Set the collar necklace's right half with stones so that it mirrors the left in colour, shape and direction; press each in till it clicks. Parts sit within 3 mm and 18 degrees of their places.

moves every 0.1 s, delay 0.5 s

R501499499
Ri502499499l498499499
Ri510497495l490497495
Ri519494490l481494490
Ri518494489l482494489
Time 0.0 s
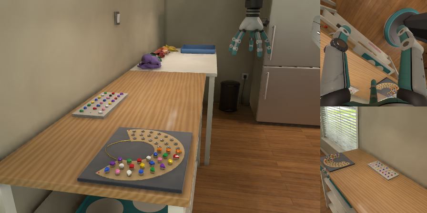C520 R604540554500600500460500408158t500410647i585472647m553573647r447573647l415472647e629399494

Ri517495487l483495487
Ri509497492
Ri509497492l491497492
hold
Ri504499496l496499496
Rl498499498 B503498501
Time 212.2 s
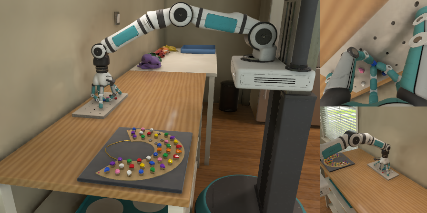C520 R432603562500600500403500526011t500486632i613463629m508511633r492511632l388464630e526500552

R501486500i494502504l506502504
R501484501i494502504m495492493l506502504
R501488501t500509493i493502504r506493494l507502504
Rt500508494i494502504m495492494r506494494
Ri495502503m496493494
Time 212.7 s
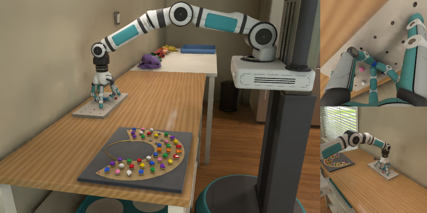C520 R432601562500600500403500526011t500487632i603466637m508511633r492511632l398467638e526498552

Ri496501502l503501501
R502498500i499501500r505494495l503501501
R505494495500498500500t500507494i499500500l503501501
R509491488500495500500i498501501
R517490477500492500500
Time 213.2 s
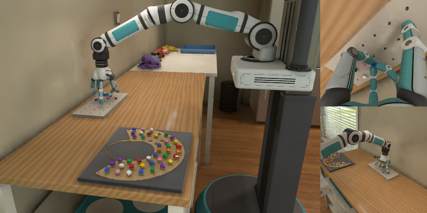C520 R432596562500600500403500526011t500487632i594469643m508511633r492511632l406469643e527496552

R524491466500490500500
R531491455500489500500
R537493448500489500500
R539494445500489500500
R539494445499489500500
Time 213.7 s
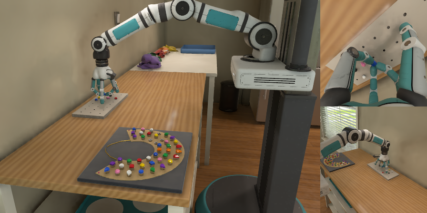C520 R435594558500600500402500521011t500487632i590471645m508511633r492511632l411471645e529489550

R538495445499489499500
R538496445500488499500
R538498444500488500500
R539498444499489500500
R539499445499489499500
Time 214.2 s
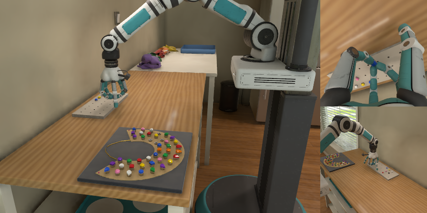C520 R452591531499600500400499500011t500487632i589471645m508511633r492511632l411471645e539471537

R538500445499489499500
R538501445500489499500
R538501445500489500500
R538502444499488500500
R538503446499488500500
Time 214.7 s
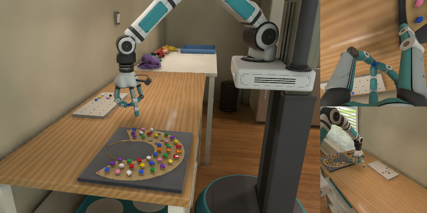C520 R471590504499600500402499481011t500487632i589471645m508511633r492511632l411471645e548463526

R533505453499489500500
R527505461499489499500
R518506474499492499500
R511506486499495500500
R506504494
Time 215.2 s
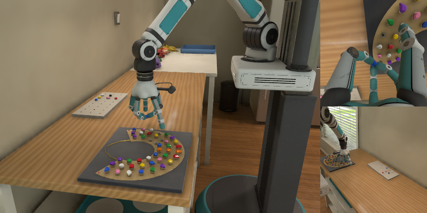C520 R491591473500600500408500460011t500487632i589471645m508511633r492511632l411471645e557460512

R503501497500499500500
R502500499
hold
hold
hold
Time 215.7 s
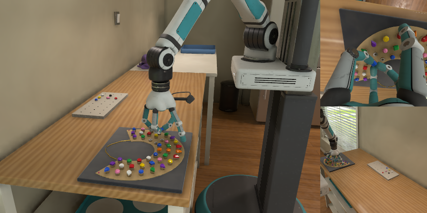C520 R503595454500600500416500445011t500487632i589471645m508511633r492511632l411471645e561462502

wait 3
R501506501t500506495m496494495r504496496
R500512501t500505496m497495496r503497497
R500512501t500504497m497496497r502498498
R501508500t500503498m498497497
R501504500i501499499r501499499l499500500
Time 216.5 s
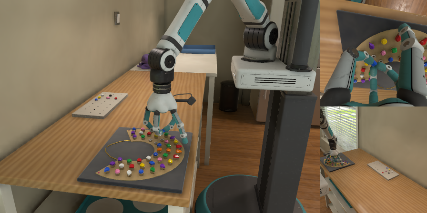C520 R504595454500600500417500445011t500487632i589471645m508511633r492511632l411471645e561462502

R501504501i503499498m498498498l497499499
R501505501t500502498i505499497l496499498
R501505501t500502499i505498497l495498497
R502506501i506498497m499498498l494498497
R502506501i504499498l494498497
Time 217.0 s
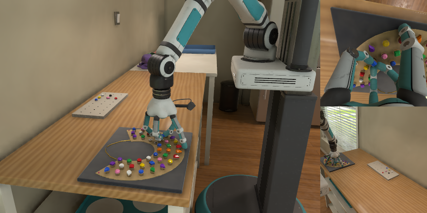C520 R504600454500600500417500445011t500486632i589471645m508511633r492511632l411471645e559465500

Ri504499498m499498499
Ri504499498l494498496
R502501502i504499498l493498496
R502498502i504499498
R501494501
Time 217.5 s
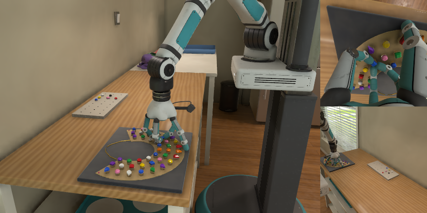C520 R503602453500600500417500445011t500486632i595468642m508511632r492511632l407469643e558466499

R501491501i502500499l498500499
R501489501
R501490501
R501492500
R501495500t500500501i512496490m499500501r500500501l488496490
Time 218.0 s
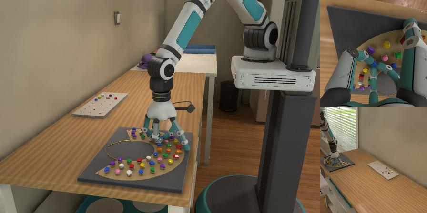C520 R503602454500600500416500445012t500486633i600467639m508511633r492511633l400467639e559466500

Rt500504501m497497501r502497501
Ri509497492
Rt500505500m496496499r503496500
Rt500505500m495495501r504496501
R501498502t500497500m500501499r501501499
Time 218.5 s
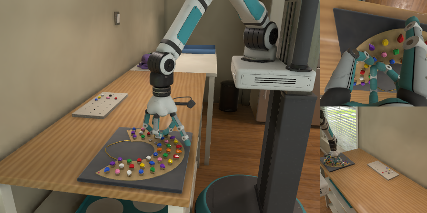C520 R503598454500600500416500445008t500488632i601467639m508509632r493510631l399467639e560464501

R498494506t500493500m502505498r498505499
R493490512500501500500t500490500m505509500r496508499
R485490522500502500500t500491500m504508499r496508499
R477491532500503500500
R469492543500503500500
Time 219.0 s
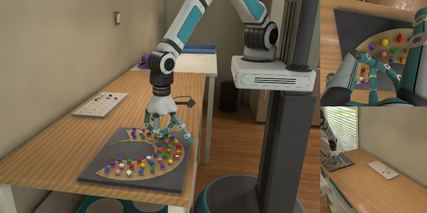C520 R503597454500600500416500445000t500493633i613464629m506506635r493506634l387464629e560463501

R465492549500503500500
R463493552500503500500
R462494552500503501500
R462495552500504501500
R463495552501504500500
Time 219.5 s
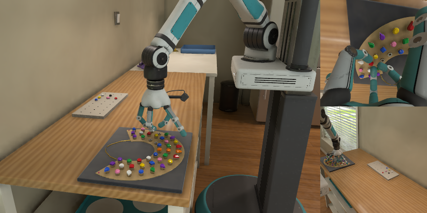C520 R497594463500600500415500447020t500482633i613464629m510515633r490515632l387463629e558461506

R463496552501503500500
R463497552501503501500
R462498552500503501500
R463499552500503500500
R463500552500504500500
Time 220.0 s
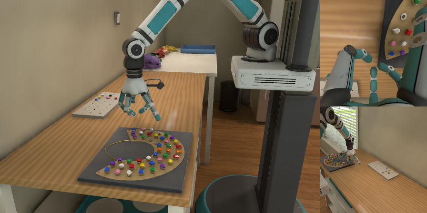C520 R474590493500600499412500453022t500481633i613464629m511515633r489516632l387463629e548464522

R462500552501504501500
R462501552501503501500
R463502551500503501500
R465503549500503501500
R467503547501503501500
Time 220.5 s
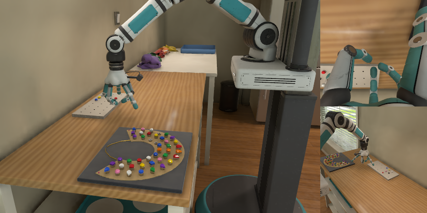C520 R456590518501600499409500458022t500481633i613464629m511515633r489516632l387463629e540471532

R473503539501503501500
R480503529500502501500
R483503523500502501500
R487504519500502502500
R492506514500502503500
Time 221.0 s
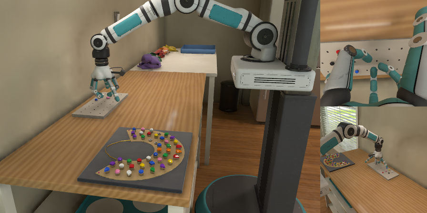C520 R435591546501600499407500463022t500481633i613464629m511515633r489516632l387463629e529489545

R496504509501501503500
R498503505501500502500
hold
R501500501500500501500
hold
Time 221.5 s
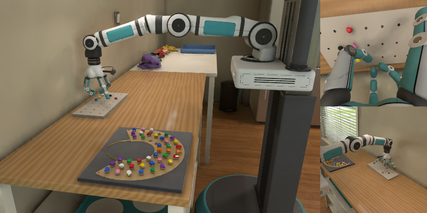C520 R423594562499600499405499468022t500481633i613464629m511515633r489516632l387463629e524513553

hold
hold
hold
hold
hold
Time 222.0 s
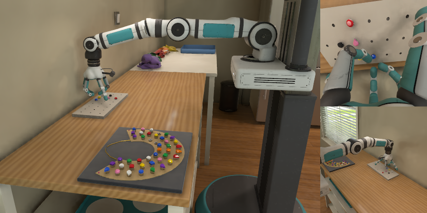C520 R421595564497600500405497468022t500481633i613464629m511515633r489516632l387463629e524514553

R503499501
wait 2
R502499500
hold
R502500500
R501506501
R501513501
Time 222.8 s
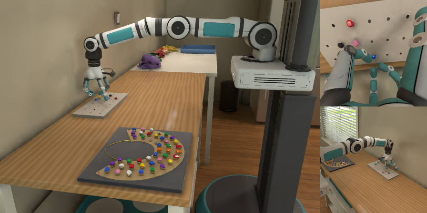C520 R422595564497600500405497468022t500481633i613464629m511515633r489516632l387463629e524513553

R502517501
R502514501500500501500
R502508501
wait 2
Rt500502500m499498500r501499500
Rt500505500m497496500r502496500
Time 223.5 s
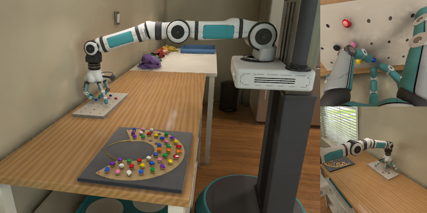C520 R421601564497600500405497468022t500481633i613464629m511515633r489516632l387463629e523518553

Rt500505500m497496500
Rt500505500m497496500r503496500
Rt500501500m499499500r501498500
Rt500505496i497501502m497496496r503496497l503501502
Rt500510491i495501504m494492492r505493493l506502505
Rt500511491i494502505m494491492r506492492l506502505
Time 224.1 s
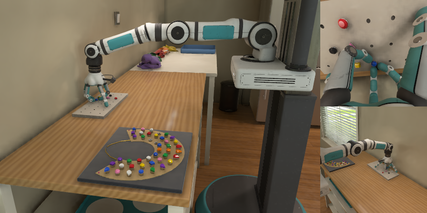C520 R421603564496600501405496468016t500484633i613464629m509513633r490514632l387463629e523519553

Ri494502505r505493494l506502505
R502497500i494502505r506493494l506502505
R502496500i494502505l506502504
R501493501i494502505l506502504
R501489501i494502504l506502504
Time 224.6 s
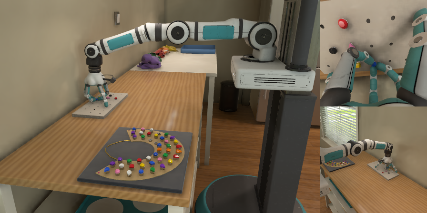C520 R421603564496600500405496468010t500488632i610464631m507511632r492511631l391465632e523518553

R501483501i494502504l507502504
R502480500i493502504l507502504
R503487500i493502504l506502503
Ri493502504r505493494l505501503
R502499501
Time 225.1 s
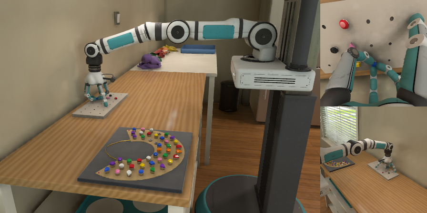C520 R421601564496600500405496468010t500488632i603467637m508511632r492511631l400468639e523517553

Rt500510493i495502503m494492494l503501502
R502498500
R506495496499498498500
R510491490499495496500m495492493
R514491485500493497500t500509493m495492494r505494495
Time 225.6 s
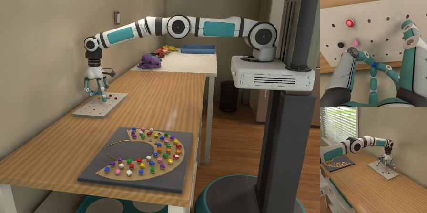C520 R422595564496600501405496468010t500488632i594469642m508511632r492511631l408470643e524512553

R518494481500492499500t500508493m496493494
R521494478500491500500
R526494472500490500500
R531494464500489500500
R537495458500488499500
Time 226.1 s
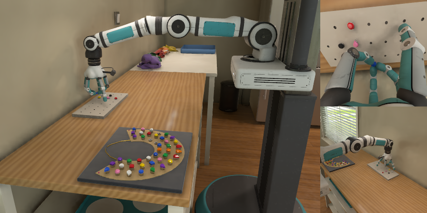C520 R423594562499600500406499465010t500488632i589471645m507511632r492511632l411471645e524511552

R540495453500487499500
R542496451500486500500
R543496450499486500500
R543497450499486499500
R543498450500486499500
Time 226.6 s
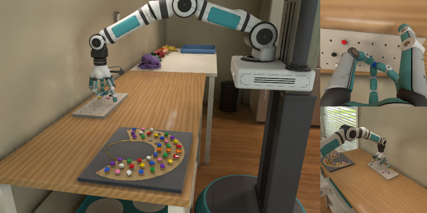C520 R435591548499600500414499449010t500488632i589471645m508511632r492511632l411471645e530488545

R543499450500486499500
R543500450499486499500
R543501451499486500500
R542501451500486500500
R542501450500486499500
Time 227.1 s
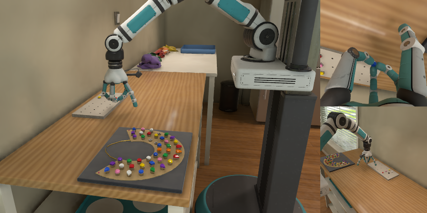C520 R457590521499600500430500429010t500488632i589471645m508511632r492511632l411471645e541469533

R543503450499486499500
R540504453499486500500
R535505460499486500500
R527505470500488499500
R517505482500492499500
